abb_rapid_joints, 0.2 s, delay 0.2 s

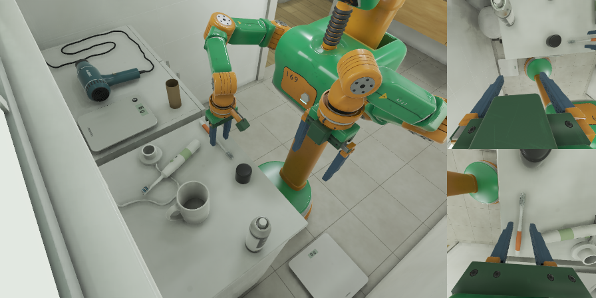R joints 110 11 -104 80 -70 88 -25, 383 -43 37, 0 -7 -100, 100 0 0, 36. L joints 143 45 -108 82 125 -115 39, 328 225 208, 0 0 -100, 0 -100 0, 80. Torso joints 670. Camera 674 368 681, -35 -47 -81, -82 57 3
T_ROB_R: MoveAbsJ [110.2,10.9,-104.2,79.5,-70.2,87.7,-24.9], vmax, fine, tool0;
T_ROB_R: g_MoveTo 35.9;
T_ROB_L: MoveAbsJ [143.3,45.0,-107.8,82.2,124.7,-115.4,39.3], vmax, fine, tool0;
T_ROB_L: g_MoveTo 80.0;
Set_torso [669.8];

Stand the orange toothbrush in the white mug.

T_ROB_R: MoveAbsJ [107.4,11.3,-105.9,81.8,-72.7,84.4,-23.3], vmax, fine, tool0;
T_ROB_L: MoveAbsJ [143.3,45.0,-107.8,82.3,124.7,-115.4,39.3], vmax, fine, tool0;
